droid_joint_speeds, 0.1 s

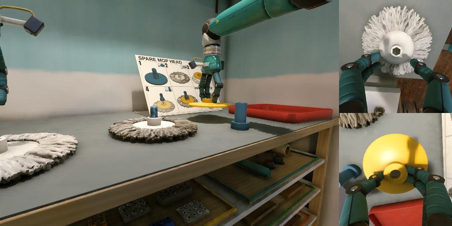R joints -51 139 74 46 -66 89 -166, 580 -507 80, 0 0 -100, 94 -33 0, 44, tips 0 -32 145, 12 29 146, -12 29 146. L joints 122 46 -66 91 -84 102 -107, 526 46 100, 2 2 -100, -100 0 -2, 64, tips 0 41 145, 12 -40 147, -12 -40 146. Torso joints 330. Base. Camera 165 -52 111, 82 -55 -14, -56 -83 0

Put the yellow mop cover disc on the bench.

[-0.25, 0.12, -0.04, -0.45, 0.14, -0.09, -0.37, 0.77, 0.000, 0.000, 0.000, 0.000, 0.000, 0.000, 0.000, 0.000, 0.000, 0.00, 0.00, 0.00, 0.00, 0.00, 0.00, 0.00, 0.49, 0.000, 0.000, 0.000, 0.000, 0.000, 0.000, 0.000, 0.000, 0.000, 0.000, 0.000, 0.000, 0.00]
